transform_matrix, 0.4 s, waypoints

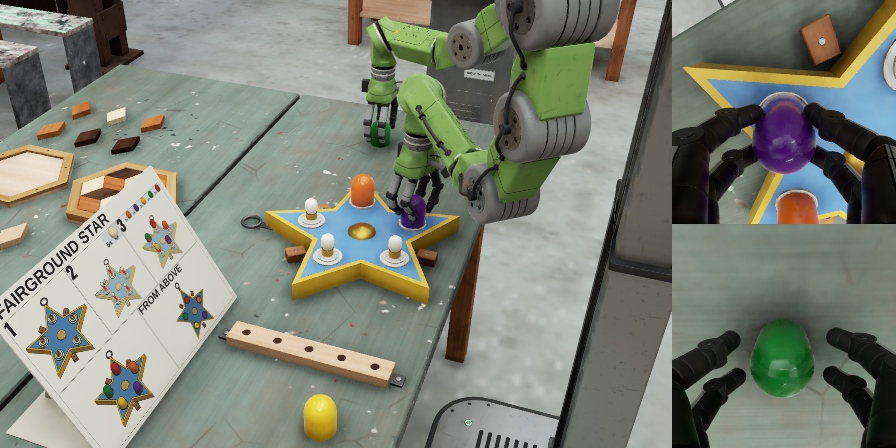R 505 -484 36, 0 0 -100, 0 100 0, 69, tips 18 -43 146, 18 42 146, -18 42 146, -18 -42 146. L 317 -96 81, 0 0 -100, 46 89 0, 31, tips 21 23 146, 18 -25 147, -18 -25 146, -18 26 147. Base. Camera 29 1187 941, 28 -77 -57, -94 -34 0
right matrix: -1.000 0.000 -0.002 0.505 0.000 1.000 0.001 -0.484 0.002 0.001 -1.000 0.036; gripper: 0.069; thumb: 0.018 -0.043 0.146; index: 0.018 0.042 0.146; middle: -0.018 0.042 0.146; ring: -0.018 -0.042 0.146
left matrix: -0.886 0.463 0.003 0.317 0.463 0.886 -0.001 -0.096 -0.004 0.000 -1.000 0.081; gripper: 0.031; thumb: 0.021 0.023 0.146; index: 0.018 -0.025 0.147; middle: -0.018 -0.025 0.146; ring: -0.018 0.026 0.147
base: 0.000 0.000 0.000

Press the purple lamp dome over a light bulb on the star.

right matrix: -1.000 0.000 -0.001 0.505 0.000 1.000 0.001 -0.484 0.001 0.001 -1.000 0.036; index: 0.018 0.043 0.146; middle: -0.018 0.043 0.146; ring: -0.018 -0.043 0.146
left matrix: -0.887 0.461 0.003 0.317 0.461 0.887 -0.002 -0.096 -0.003 0.000 -1.000 0.082; gripper: 0.054; thumb: 0.019 0.039 0.146; index: 0.018 -0.039 0.146; middle: -0.018 -0.039 0.146; ring: -0.018 0.039 0.146
